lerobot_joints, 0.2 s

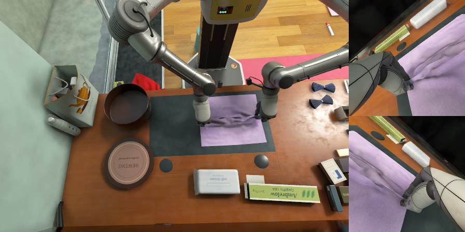R joints 100 53 -116 111 -132 48 -79, 593 -171 16, 0 1 -100, 100 4 0, 0, tips 16 38 134, 19 52 135, 7 47 70, -11 45 61. L joints 81 47 -87 110 -134 72 -87, 584 84 17, 0 0 -100, -100 -3 0, 0, tips 16 -38 135, 19 -53 135, 7 -47 72, -10 -44 64. Torso joints 609. Camera 882 -266 856, -36 -5 -93, 3 100 -7
{"right_j1.pos": 100.0, "right_j2.pos": 52.7, "right_j3.pos": -116.2, "right_j4.pos": 111.0, "right_j5.pos": -132.1, "right_j6.pos": 48.0, "right_j7.pos": -79.1, "right_grip.pos": 0, "right_thumb_x.pos": 16.4, "right_thumb_y.pos": 37.8, "right_thumb_z.pos": 134.4, "right_index_x.pos": 18.6, "right_index_y.pos": 52.3, "right_index_z.pos": 134.7, "right_middle_x.pos": 7.1, "right_middle_y.pos": 47.2, "right_middle_z.pos": 69.7, "right_ring_x.pos": -10.5, "right_ring_y.pos": 44.7, "right_ring_z.pos": 61.5, "left_j1.pos": 81.1, "left_j2.pos": 47.2, "left_j3.pos": -87.2, "left_j4.pos": 109.9, "left_j5.pos": -133.5, "left_j6.pos": 71.7, "left_j7.pos": -87.2, "left_grip.pos": 0, "left_thumb_x.pos": 16.5, "left_thumb_y.pos": -38.3, "left_thumb_z.pos": 134.9, "left_index_x.pos": 18.5, "left_index_y.pos": -52.8, "left_index_z.pos": 134.9, "left_middle_x.pos": 7.0, "left_middle_y.pos": -47.2, "left_middle_z.pos": 72.4, "left_ring_x.pos": -10.5, "left_ring_y.pos": -43.6, "left_ring_z.pos": 64.4, "t1.pos": 608.8}

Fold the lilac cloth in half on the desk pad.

{"right_j1.pos": 99.9, "right_j2.pos": 52.8, "right_j3.pos": -116.1, "right_j4.pos": 111.2, "right_j5.pos": -132.5, "right_j6.pos": 48.2, "right_j7.pos": -78.8, "right_grip.pos": 0, "right_thumb_x.pos": 22.4, "right_thumb_y.pos": 81.6, "right_thumb_z.pos": 111.4, "right_index_x.pos": 27.6, "right_index_y.pos": 12.4, "right_index_z.pos": 106.8, "right_middle_x.pos": 7.1, "right_middle_y.pos": 48.3, "right_middle_z.pos": 67.7, "right_ring_x.pos": -11.0, "right_ring_y.pos": 46.1, "right_ring_z.pos": 60.5, "left_j1.pos": 81.1, "left_j2.pos": 47.1, "left_j3.pos": -87.2, "left_j4.pos": 109.9, "left_j5.pos": -133.6, "left_j6.pos": 71.8, "left_j7.pos": -87.1, "left_grip.pos": 0, "left_thumb_x.pos": 22.4, "left_thumb_y.pos": -83.8, "left_thumb_z.pos": 110.1, "left_index_x.pos": 27.2, "left_index_y.pos": -12.4, "left_index_z.pos": 107.5, "left_middle_x.pos": 7.0, "left_middle_y.pos": -47.2, "left_middle_z.pos": 69.4, "left_ring_x.pos": -10.5, "left_ring_y.pos": -44.7, "left_ring_z.pos": 61.4, "t1.pos": 608.3}
